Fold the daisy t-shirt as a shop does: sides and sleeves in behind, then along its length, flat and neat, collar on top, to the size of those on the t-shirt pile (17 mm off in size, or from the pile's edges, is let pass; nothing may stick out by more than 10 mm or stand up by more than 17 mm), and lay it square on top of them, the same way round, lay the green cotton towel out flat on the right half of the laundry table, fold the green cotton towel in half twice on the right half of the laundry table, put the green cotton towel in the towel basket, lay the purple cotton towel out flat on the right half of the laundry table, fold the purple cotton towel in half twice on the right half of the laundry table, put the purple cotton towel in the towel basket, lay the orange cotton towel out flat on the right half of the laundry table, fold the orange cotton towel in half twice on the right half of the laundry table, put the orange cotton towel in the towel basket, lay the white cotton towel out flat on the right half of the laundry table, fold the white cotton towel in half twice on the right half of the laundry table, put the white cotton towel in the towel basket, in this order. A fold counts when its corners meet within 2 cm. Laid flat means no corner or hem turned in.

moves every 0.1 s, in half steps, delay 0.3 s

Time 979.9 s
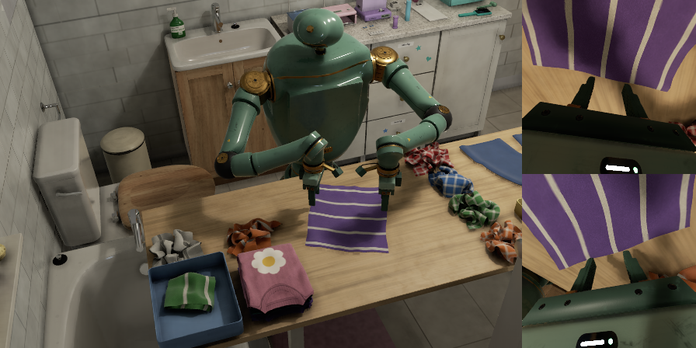C537 R522794592500600502475502403050e454761604 L578795582500600500518500598050e627749633

hold
hold
hold
R501508502 L500510500
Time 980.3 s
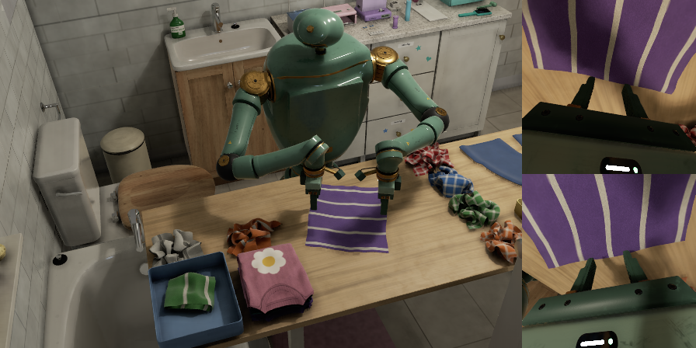C537 R522796591500600501482501402050e454762604 L577796580500600501518499598050e627749633

R501518502 L498522499
R501532502499502498500 L497534497500502500500
R499538504499504498500 L497538497
R499534504 L498534501499502498500
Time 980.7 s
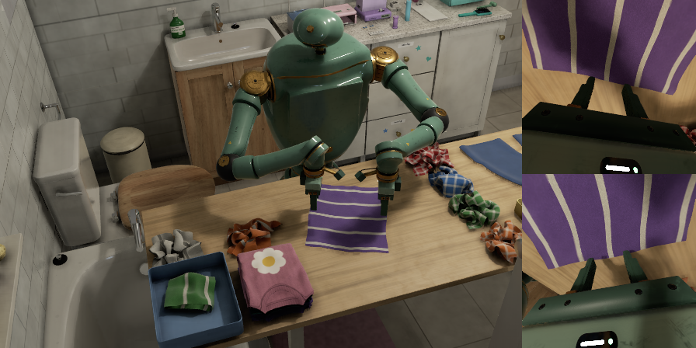C537 R522797591500600500481500402050e454763604 L577797580500600501518500598050e626750633

R501526504e506526515 L499526502
R502520501e506522513 L499520502
R500516500e503516510 L498514501
R498510501e500508506 L498506501
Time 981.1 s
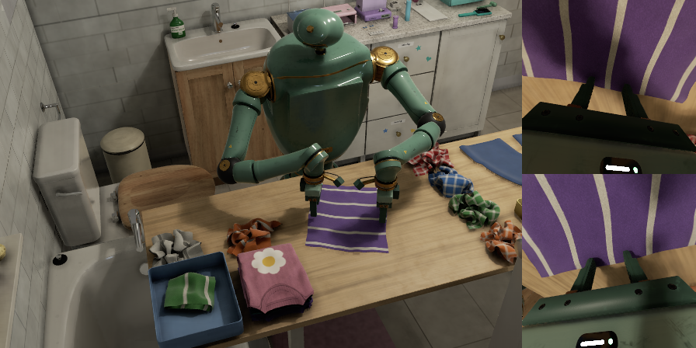C537 R522804591501600500480500402050e454769608 L577805580501600501520499598050e625755634

R499506502e499506504 L499506502
Re501504504
hold
hold
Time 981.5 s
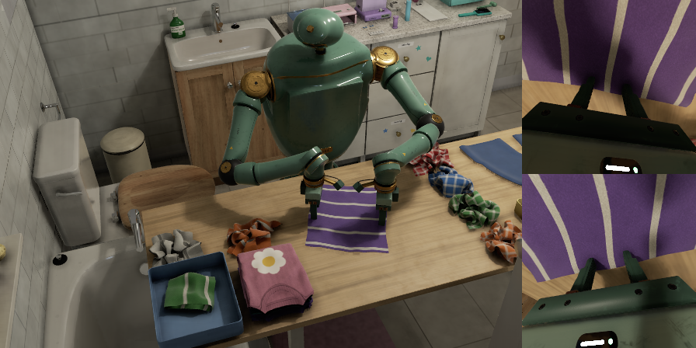C537 R522807591501600500480500402050e455772610 L577807580501600500520500598050e624756634

hold
R499504502500500500497 L498506501500502500497
hold
R498504501501500502497 L501506502501500502497
hold
R500504500500500500497 L501506502500500500497
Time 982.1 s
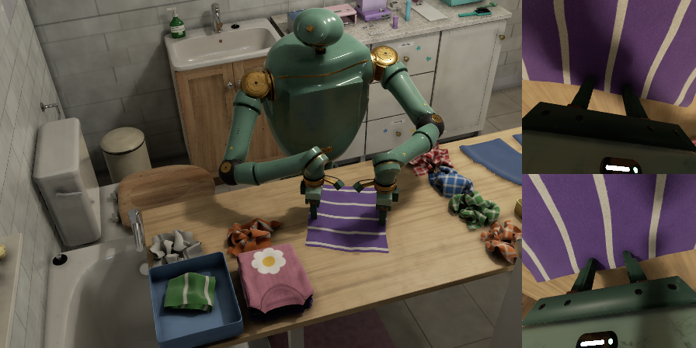C537 R522807592501600500480500402047e455772610 L577807580501600500520500598047e624756634

hold
R498504501500500500497 L500506500500500500497
hold
R500504500500500500497 L500506500500500500497
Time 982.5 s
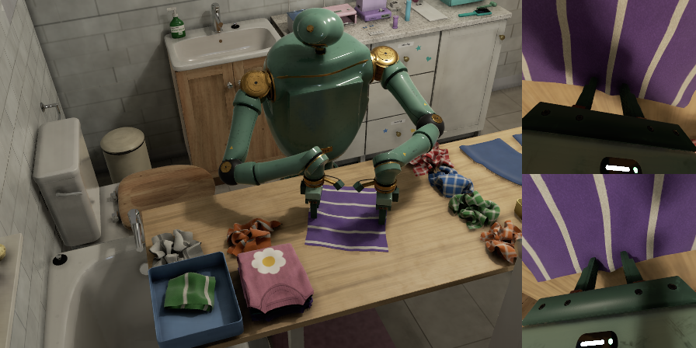C537 R522807592500600500480500402041e455772610 L577807580500600500520500598041e624756634

hold
R500504500500500500497 L500506500500500500497
hold
R498504501500500500497 L500506500500500500497
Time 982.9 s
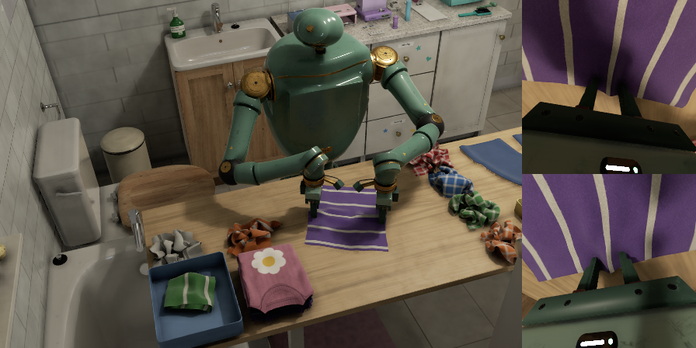C537 R522807592500600500480500402035e455772610 L577807580500600500520500598036e624756634

hold
R500504500500500500497 L501506502500500500497
hold
R500504500501500502497 L500506500500500500497
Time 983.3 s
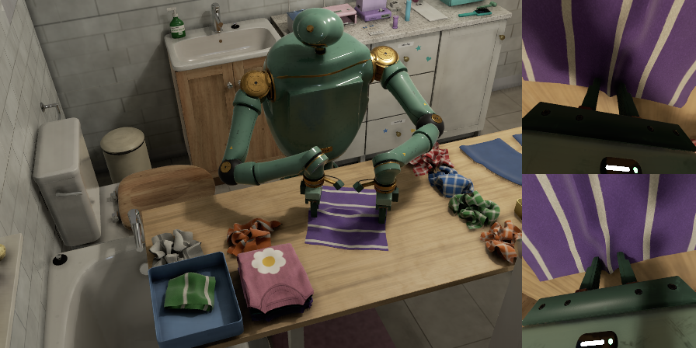C537 R522807592501600500480500402030e455772610 L577807580500600500520500598030e624756634

hold
R500504500500500500497 L500506500500500500497
hold
R499504502502500499497 L501506502500500500497
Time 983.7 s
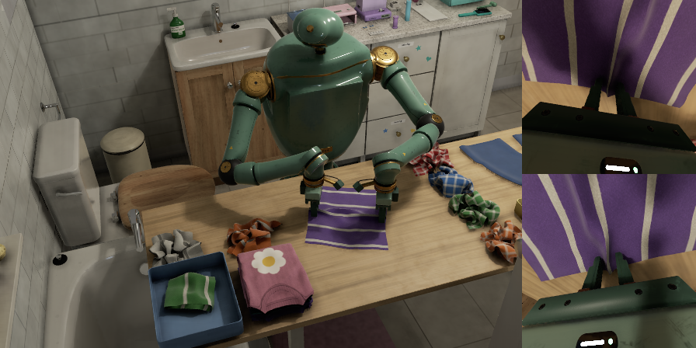C537 R522807592500600500480500402024e455772610 L576807580500600500520500598025e624756634

hold
R500504500500500500497 L500506500500500500497
hold
R500504500500500500497 L501506502502500499497
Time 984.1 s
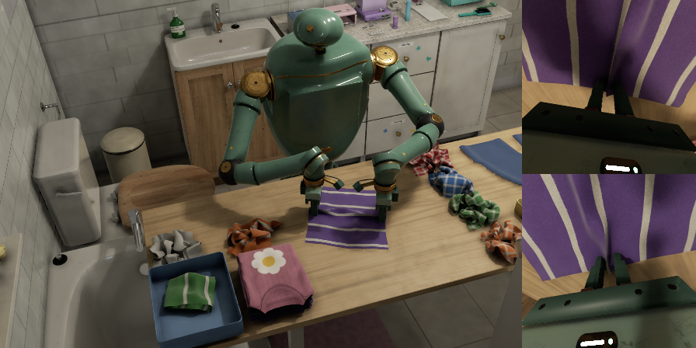C537 R522807592500600500480500402018e455772610 L576807580500600500520500598019e624756634

hold
R501504502500500500497 L500506500500500500497
hold
R500504500500500500497 L502506501500500500497
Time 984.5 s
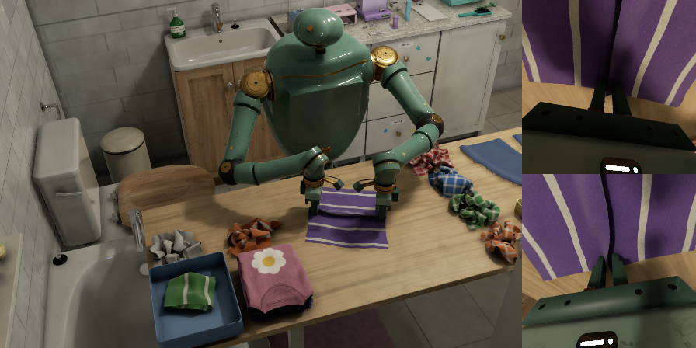C537 R522807592500600500480500402013e455772610 L576807580500600500520500598014e624756634

hold
R500504500500502500497 L500506500500500500497
hold
hold
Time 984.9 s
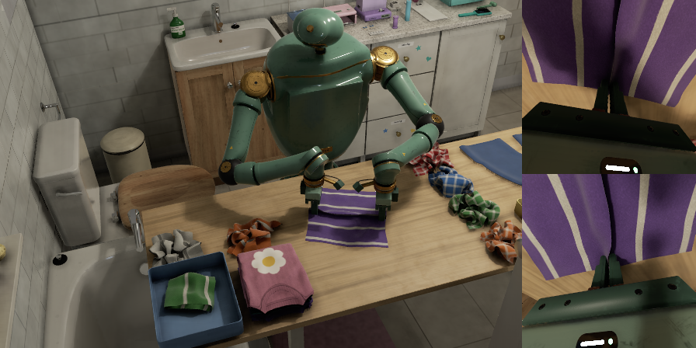C537 R522807592500600500480500402004e455772610 L576807580500600500520500598006e624756634

hold
hold
R500504500502500499507 L502506501500500500507
hold
hold
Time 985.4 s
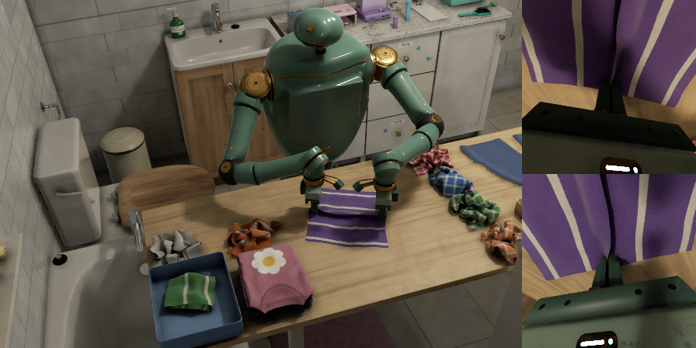C537 R522807592500600500479500402002e455772610 L576807580500600500520500598003e624756634

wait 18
R500496500 L502498499
R500488500 L502490499
R500478500 L504478499
R498470501 L502468501
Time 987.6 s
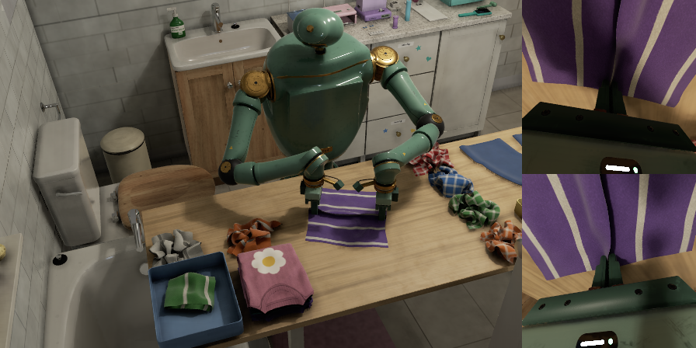C537 R522807592500600501479501402003e455772610 L576807580500600500520500598003e624756634

R496464499 L502462499
R498460499500498500500e500472484 L499458498
R499454496e501468481 L501452496
R501450496e502460479 L501448496
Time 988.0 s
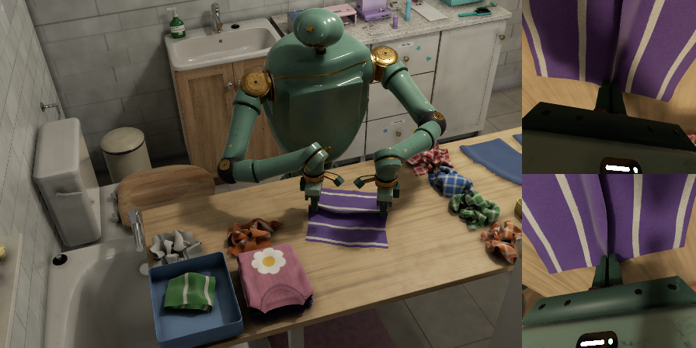C537 R522801591500600500479500402003e454766606 L577801579500600500520500598003e625753633

R502448491500498500500 L503446495502498499500
R504448491 L503446497
R503448489500498500500e500442479 L505446495500498500500
R503446487500498500500 L506444490498496501500
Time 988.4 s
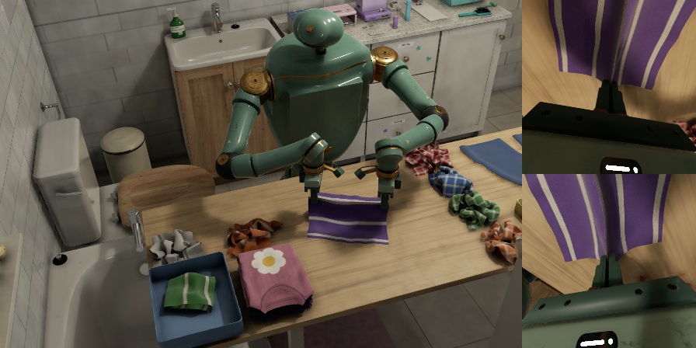C537 R522792590501600500480500402003e454761603 L577792578500600500520500598003e626748632

R505444482500496500500 L504446486e493470491
R509442479498496501500e510438483 L502446485500496500500
R508444475498496501500 L505446482500496500500
R507448473498496501500 L507448481498496501500
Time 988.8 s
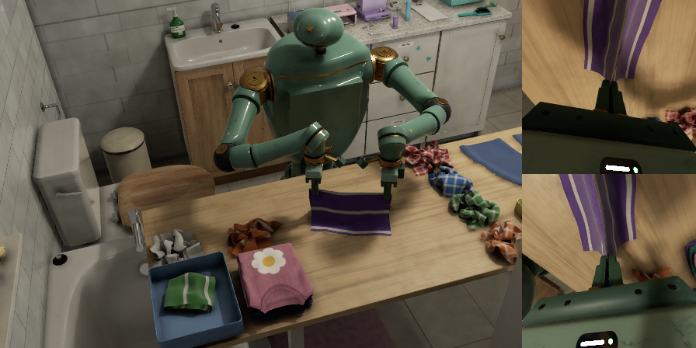C537 R523781587501600500482500402003e454749599 L578780577500600500517500598003e626739630

R509454466498494501500 L510458476496494501500
R511462459498494501500e516462491 L512468470496494501500
R513474457496494499500 L516478467496494499500
R513484457494494500500 L516488468496494499500
